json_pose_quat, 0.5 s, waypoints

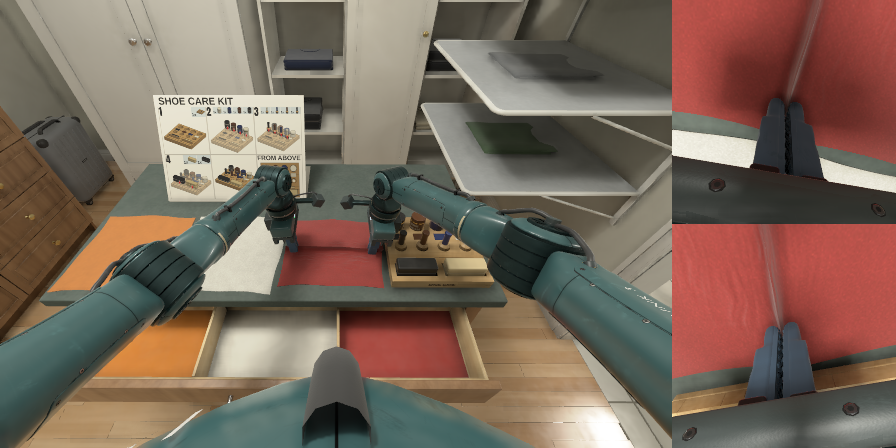R 593 -92 855, 0 11 -99, 100 1 0, 2. L 600 110 854, 0 -10 -99, -100 0 0, 2. Base. Head 0 45. Camera 110 0 1426, 71 0 -71, 0 -100 0
{"right": {"position": [0.593, -0.092, 0.855], "rotation": [0.036, -0.703, -0.709, -0.039], "gripper": 0.002}, "left": {"position": [0.600, 0.110, 0.854], "rotation": [0.035, 0.705, -0.707, 0.038], "gripper": 0.002}, "base": [0.000, 0.000, 0.000], "head": [0.002, 0.786]}

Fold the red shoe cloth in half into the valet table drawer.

{"right": {"position": [0.593, -0.093, 0.883], "rotation": [0.036, -0.703, -0.709, -0.037], "gripper": 0.000}, "left": {"position": [0.595, 0.110, 0.882], "rotation": [0.036, 0.706, -0.706, 0.037], "gripper": 0.000}}
